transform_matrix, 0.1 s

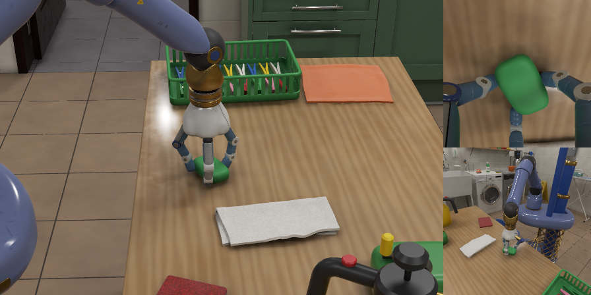R 226 506 18, 0 1 -100, 95 32 0, 55, tips 0 -34 146, 35 20 146, -29 15 146. Camera 1063 -342 785, -59 62 -52, 73 68 0
matrix: -0.316 0.949 0.000 0.226 0.949 0.316 0.009 0.506 0.008 0.003 -1.000 0.018; gripper: 0.055; thumb: 0.000 -0.034 0.146; index: 0.035 0.020 0.146; middle: -0.029 0.015 0.146

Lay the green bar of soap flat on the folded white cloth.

matrix: -0.315 0.949 0.000 0.226 0.949 0.315 0.009 0.506 0.008 0.003 -1.000 0.026; gripper: 0.038; thumb: 0.000 -0.024 0.142; index: 0.016 0.009 0.141; middle: -0.014 0.009 0.141
